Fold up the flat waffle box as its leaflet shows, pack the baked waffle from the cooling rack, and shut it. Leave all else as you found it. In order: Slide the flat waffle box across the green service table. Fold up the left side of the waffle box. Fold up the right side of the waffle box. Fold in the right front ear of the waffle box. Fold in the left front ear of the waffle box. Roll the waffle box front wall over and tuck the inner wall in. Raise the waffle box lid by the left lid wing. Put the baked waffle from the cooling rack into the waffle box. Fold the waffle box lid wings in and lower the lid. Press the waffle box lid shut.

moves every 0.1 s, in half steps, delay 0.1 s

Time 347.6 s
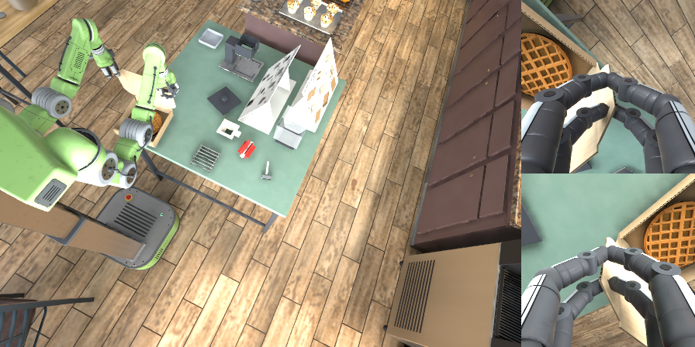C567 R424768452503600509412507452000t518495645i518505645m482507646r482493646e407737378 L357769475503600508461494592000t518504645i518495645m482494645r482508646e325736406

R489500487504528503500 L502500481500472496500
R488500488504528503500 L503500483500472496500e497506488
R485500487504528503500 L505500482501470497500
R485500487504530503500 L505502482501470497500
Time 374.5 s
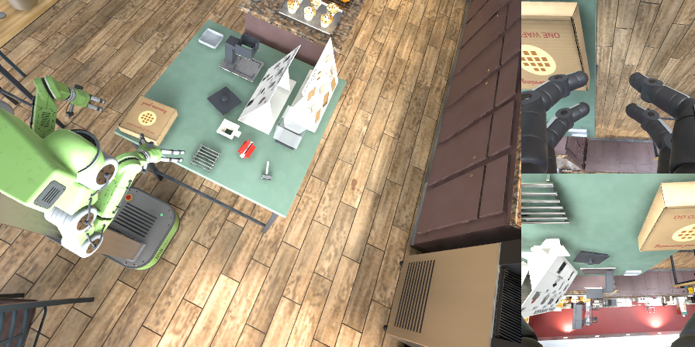C567 R422780387527569567407500537126t518399627i518601629m482602629r482399629e372758280 L339775438517588544407500536041t518528647i518472647m482472646r482528647e301766356

L473488504503500501500t500515500i500485500m500484500r500515500
Lt500517500i500482500m500482500r500518500
L498500501t500518500i500481500m500481500r500519500
Lt500518500i500481500m500481500r500519500
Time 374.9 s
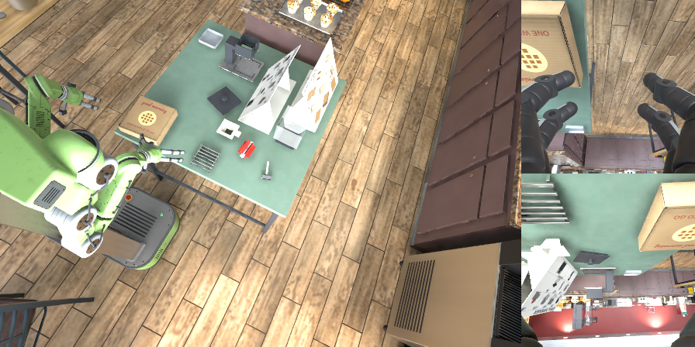C567 R422780387527569567407500537126t518399627i518601629m482602629r482399629e372758280 L336773439517588545407500536073t518545647i518456647m482456647r482544647e301766355

Lt500517500i500481500m500481500r500519500
Lt500516500i500481500m500481500r500519500
Lt500514499i500481498m500482498r500519498
L503500501t500517495i500482494m500482494r500518494
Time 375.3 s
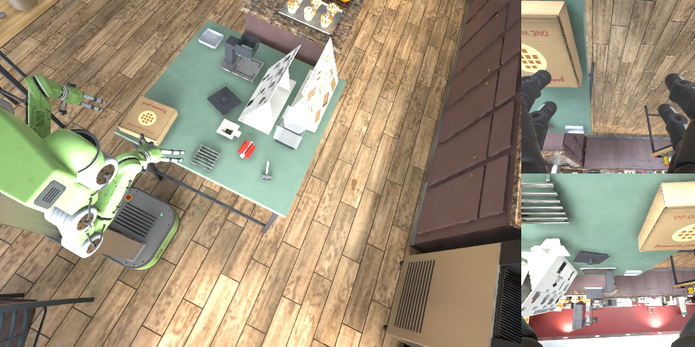C567 R422780387527569567407500537126t518399627i518601629m482602629r482399629e372758280 L335773439517588545407500536125t518569647i518429647m482429647r482571647e301766355

Lt500516492i500483490m500483490r500517490
L501500502t500517489i500482488m500481488r500518488
Lt500520485i500480487m500480487r500520487
Lt500517488i500484490m500484490r500516490
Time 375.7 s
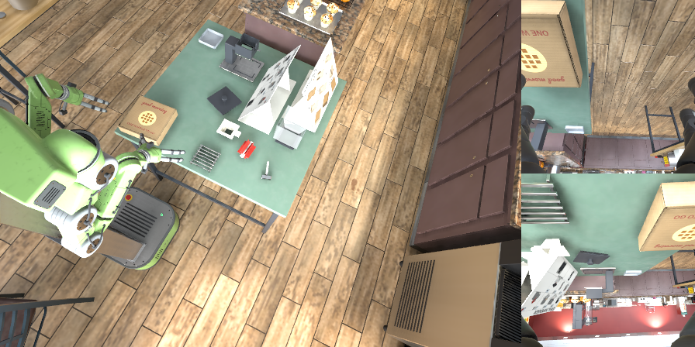C567 R422780387527569567407500537126t518399627i518601629m482602629r482399629e372758280 L336773439517588545407500536126t518590635i518408635m482407635r482592635e302766355

Li500490493r500510493
Lt500504497m500496497r500504497
hold
Lt500500499
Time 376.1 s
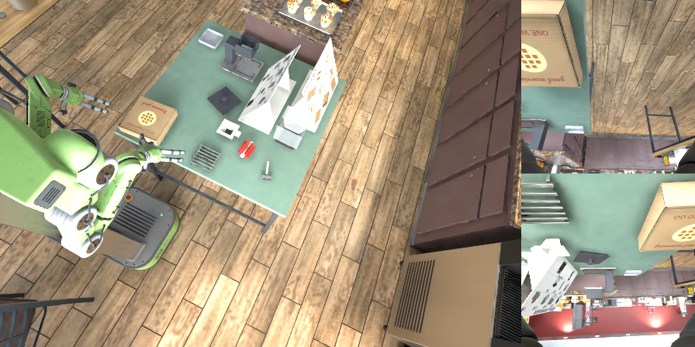C567 R422780387527569567407500537126t518399627i518601629m482602629r482399629e372758280 L336773439517588545407500536126t518601628i518398629m482398629r482602629e302766355

hold
hold
hold
hold
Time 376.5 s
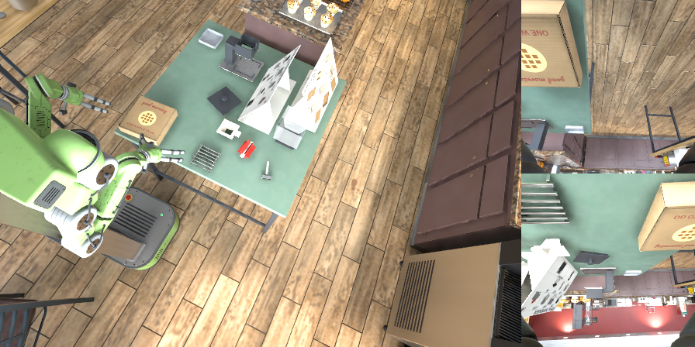C567 R422780387527569567407500537126t518399627i518601629m482602629r482399629e372758280 L336773439517588545407500536126t518601627i518398629m482398629r482602629e302766355

hold
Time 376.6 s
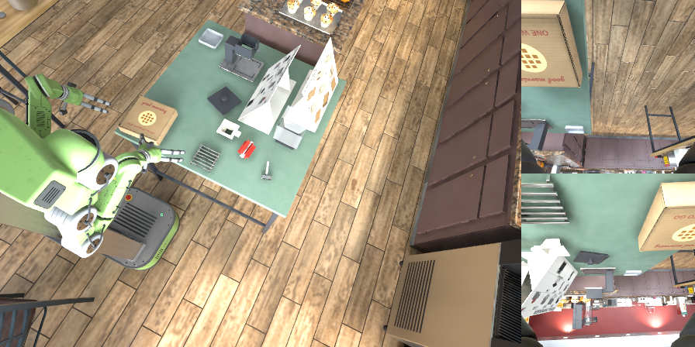C567 R422780387527569567407500537126t518399627i518601629m482602629r482399629e372758280 L336773439517588545407500536126t518601627i518398629m482398629r482602629e302766355

hold
hold
hold
hold
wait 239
done
